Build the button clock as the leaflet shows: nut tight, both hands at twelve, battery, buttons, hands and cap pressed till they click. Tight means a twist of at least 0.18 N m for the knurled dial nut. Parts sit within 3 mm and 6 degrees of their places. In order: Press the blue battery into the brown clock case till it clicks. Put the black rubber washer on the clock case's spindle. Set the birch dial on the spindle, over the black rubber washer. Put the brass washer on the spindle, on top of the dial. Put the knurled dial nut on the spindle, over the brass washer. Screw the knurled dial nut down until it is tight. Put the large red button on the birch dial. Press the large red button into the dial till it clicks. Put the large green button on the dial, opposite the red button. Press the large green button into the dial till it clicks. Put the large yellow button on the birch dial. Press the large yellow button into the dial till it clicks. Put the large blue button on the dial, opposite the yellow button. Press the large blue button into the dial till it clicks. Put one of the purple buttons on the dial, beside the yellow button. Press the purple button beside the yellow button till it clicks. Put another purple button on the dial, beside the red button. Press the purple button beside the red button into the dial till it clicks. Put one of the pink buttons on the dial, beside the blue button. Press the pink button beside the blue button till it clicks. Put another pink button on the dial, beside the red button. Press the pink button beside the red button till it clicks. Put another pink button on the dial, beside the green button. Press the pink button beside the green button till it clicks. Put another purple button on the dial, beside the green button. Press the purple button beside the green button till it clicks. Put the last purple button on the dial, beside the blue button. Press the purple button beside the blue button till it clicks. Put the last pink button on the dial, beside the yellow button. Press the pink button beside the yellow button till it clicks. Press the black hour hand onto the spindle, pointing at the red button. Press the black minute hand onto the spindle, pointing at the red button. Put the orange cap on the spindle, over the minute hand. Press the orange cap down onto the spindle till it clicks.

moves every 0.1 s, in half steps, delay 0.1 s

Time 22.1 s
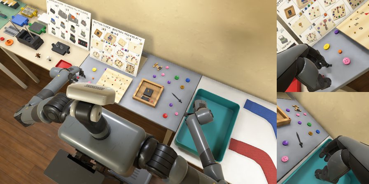C563 R573782364500600500524500597032t517523623i526571625m506571624r485572621e567719251 L378805441500600500452500412035t517479623i526427625m506427625r487460567e353724339

R500500500 L464512536
L477516523
L489510511
hold
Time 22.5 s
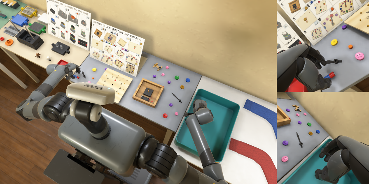C563 R573782364500600500524500597032t517523623i526571625m506571624r485572621e567719251 L371807448500600500453500412036t517479623i526427625m506427625r487460567e355723347

hold
hold
L496518501
L493538504
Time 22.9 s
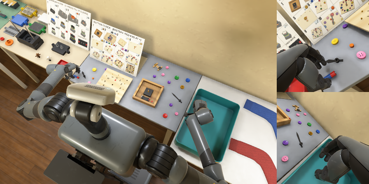C563 R573782364500600500524500597032t517523623i526571625m506571624r485572621e567719251 L370807449500600500453500412036t517479623i526427625m506427625r487460567e355724347

L493542504
L497534503
L500518500
hold
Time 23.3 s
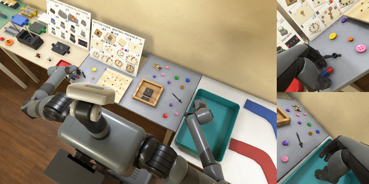C563 R573782364500600500524500597032t517523623i526571625m506571624r485572621e567719251 L369815449500600500453500412036t517480623i526427625m506427625r487460567e358727350

hold
hold
L500500500t500498500i500503500m500503500
L500498500t500495500i500505500m500505500
hold
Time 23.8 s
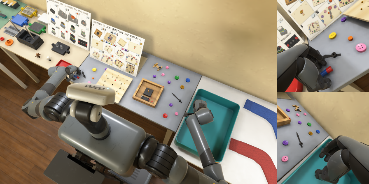C563 R573782364500600500524500597032t517523623i526571625m506571624r485572621e567719251 L369815449500600500453500412034t517479623i526428625m506428625r487460567e358727350

Lt500496500i500505500m500505500
Lt500497500i500505500m500505500
Lt500497500i500505500m500505500
Lt500496500i500505500m500505500
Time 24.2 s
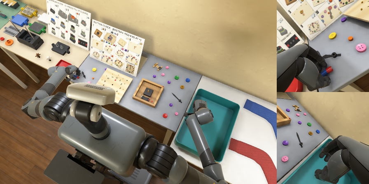C563 R573782364500600500524500597032t517523623i526571625m506571624r485572621e567719251 L369815449500600500453500412024t517474623i525434625m506434625r487460567e358727350

Li500505500m500505500
Lt500496500i500505500m500505500
Lt500496500i499505500m500505500
Lt500496500i499506500m500505500
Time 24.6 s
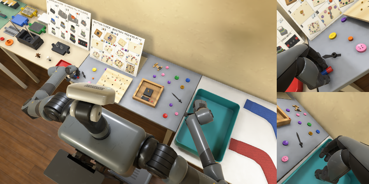C563 R573782364500600500524500597032t517523623i526571625m506571624r485572621e567719251 L369815449500600500453500412013t517470623i525441625m506440625r487460567e358727350

Lt501500500i500502500m500501500
L500500500t501494498i500503498m500502498r500500499
Lt501487496i500505497m500505497r500500497
Lt501483495i499507497m500507497
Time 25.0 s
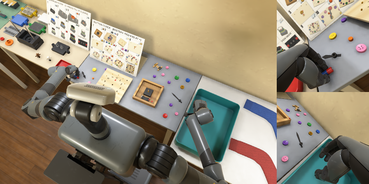C563 R573782364500600500524500597032t517523623i526571625m506571624r485572621e567719251 L369815449500600500453500412010t517469623i524443625m506442624r487460566e358727350

Lr500500497
Lr500500497
Li499508498m500507497r500500497
L506484498i499508497r500500497
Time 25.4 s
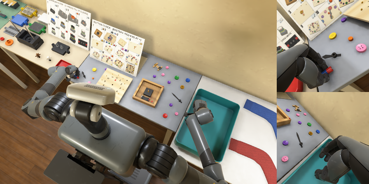C563 R573782364500600500524500597032t517523623i526571625m506571624r485572621e567719251 L369815449500600500453500412008t517468623i524442624m506443624r487460563e358727350

L512462497r500500497
L531440492
L558426485r500499497
L587438475
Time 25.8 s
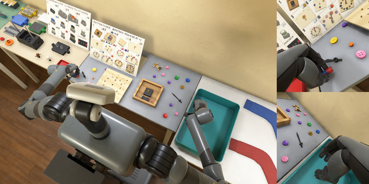C563 R573782364500600500524500597032t517523623i526571625m506571624r485572621e567719251 L374806448500600500453500412008t517468623i524443624m506443624r487460559e354723345

L610466471500498500500
L624490467r500499499
L626498469e543556476
L624500469
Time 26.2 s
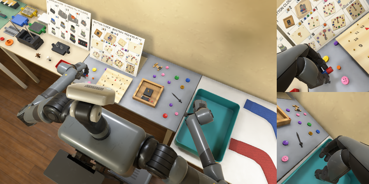C563 R573782364500600500524500597032t517523623i526571625m506571624r485572621e567719251 L398799442499600500454500411008t517468623i524443624m506443624r487458557e359731339

L626500469
L626500467500498500500
L624500467
L626500467
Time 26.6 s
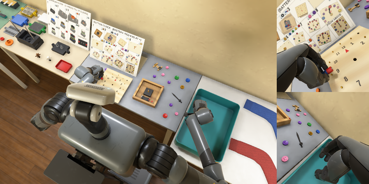C563 R573782364500600500524500597032t517523623i526571625m506571624r485572621e567719251 L426799435500600500455500411008t517468623i524443624m506443624r487458557e372742337

L623500463
L621500458
L620500452499500498500
L618500444
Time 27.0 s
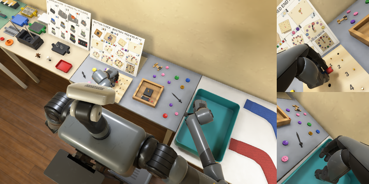C563 R573782364500600500524500597032t517523623i526571625m506571624r485572621e567719251 L453799426500600500455500411008t517468623i524443624m506443624r487458557e386750336

L614500437500498500500
L611500434
L611500434e549510504
L607502435e529504532
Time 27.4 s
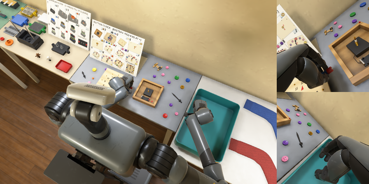C563 R573782364500600500524500597032t517523623i526571625m506571624r485572621e567719251 L474799415500600500456500410008t516468623i524443624m506443624r487458557e398753332

L602508438e528502544
L582516449e529502538
L553524467e521500525
L526522483e510498516
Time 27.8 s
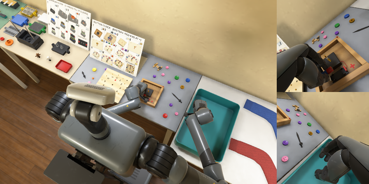C563 R573782364500600500524500597032t517523623i526571625m506571624r485572621e567719251 L497801401500600501456500410008t516468623i524443624m506443624r487458557e406754341

L509510494e503498510
Le499500502
hold
L500500500500498500500
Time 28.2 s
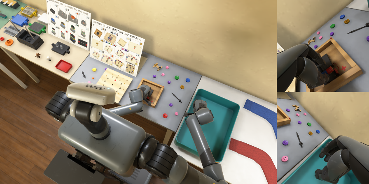C563 R573782364500600500524500597032t517523623i526571625m506571624r485572621e567719251 L500803399500600500456500410008t516468623i524443624m506443624r487458557e406754342

L501510502
L502524506
L502528506
L501524502
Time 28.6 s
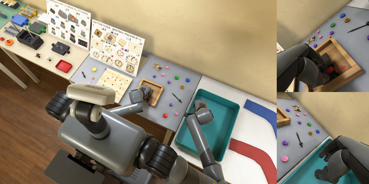C563 R573782364500600500524500597032t517523623i526571625m506571624r485572621e567719251 L500806400500600500457500410008t516468623i524443624m506443624r487458557e407754342

L500516500
hold
hold
Lt503485495m500504498r500499500
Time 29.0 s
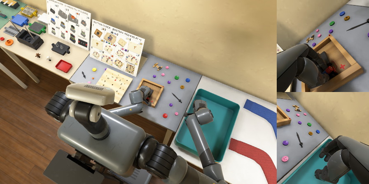C563 R573782364500600500524500597032t517523623i526571625m506571624r485572621e567719251 L500809400500600501457501410007t516468623i524443624m506445623r487458557e407754342

L498504501t502493498i500503499m500501499
L497504503t501500500i500499500m500499500r500501500
Lt500501500m500498500r500501500
L496502501t500502500i500498500m500497501
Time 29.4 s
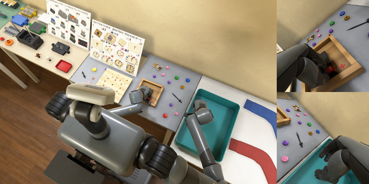C563 R573782364500600500524500597032t517523623i526571625m506571624r485572621e567719251 L500809400500600501457501410008t516469623i524443624m506445623r487458557e407754342

L498496501t500502500i500497500
L500490500m500497501
L509484494t500503500e503500505
L517482487t500502500i500498500m500498500r500500501e504498515
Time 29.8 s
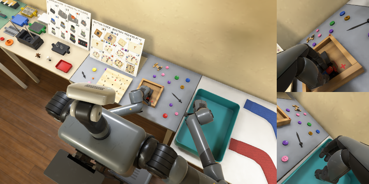C563 R573782364500600500524500597032t517523623i526571625m506571624r485572621e567719251 L499808400500600500457500410011t516469623i525440624m506442624r487458557e407754342

L516488490t500499500m500496500r500501503e504498514
hold
Lr500501505
Lm500497501
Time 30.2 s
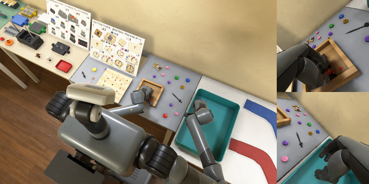C563 R573782364500600500524500597032t517523623i526571625m506571624r485572621e567718251 L502806399500600501457501410014t516470623i525439624m506440623r487459559e407754344

Lt501498500i500501500m500500501r500500507
L502502501t500496500i500503500m500503501r500500505
L502504501i500503501
L502508499t500496500i500503500m500504500
